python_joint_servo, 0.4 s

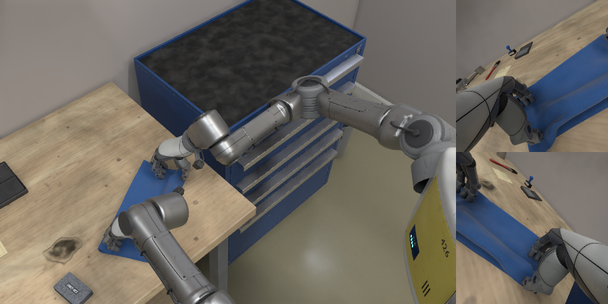R joints 43 57 -43 108 38 -80 64, 696 -330 917, 0 0 -100, 98 -21 0, 43, tips 14 21 134, 25 80 135, 6 80 135, -11 81 131. L joints 82 15 -64 52 -128 63 -135, 766 -112 917, 1 0 -100, -98 21 -1, 59, tips 13 -14 134, 25 -89 135, 6 -89 135, -11 -88 131. Torso joints 697. Camera 518 481 1964, 2 -65 -76, -100 -4 1
right.servo_j([0.748, 0.996, -0.750, 1.886, 0.657, -1.391, 1.111])
right.gripper.move(0.043)
right.move_thumb(0.014, 0.021, 0.134)
right.move_index(0.025, 0.080, 0.135)
right.move_middle(0.006, 0.080, 0.135)
right.move_ring(-0.011, 0.081, 0.131)
left.servo_j([1.423, 0.255, -1.116, 0.902, -2.233, 1.099, -2.363])
left.gripper.move(0.059)
left.move_thumb(0.013, -0.014, 0.134)
left.move_index(0.025, -0.089, 0.135)
left.move_middle(0.006, -0.089, 0.135)
left.move_ring(-0.011, -0.088, 0.131)
torso.move(0.697)

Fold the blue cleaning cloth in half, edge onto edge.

right.servo_j([0.754, 0.988, -0.753, 1.863, 0.657, -1.380, 1.100])
right.gripper.move(0.063)
right.move_thumb(0.012, 0.009, 0.134)
right.move_index(0.025, 0.091, 0.135)
right.move_middle(0.006, 0.091, 0.136)
right.move_ring(-0.011, 0.088, 0.131)
left.servo_j([1.426, 0.243, -1.113, 0.874, -2.230, 1.089, -2.378])
left.gripper.move(0.072)
left.move_thumb(0.011, -0.007, 0.133)
left.move_index(0.025, -0.092, 0.135)
left.move_middle(0.006, -0.096, 0.135)
left.move_ring(-0.011, -0.092, 0.131)
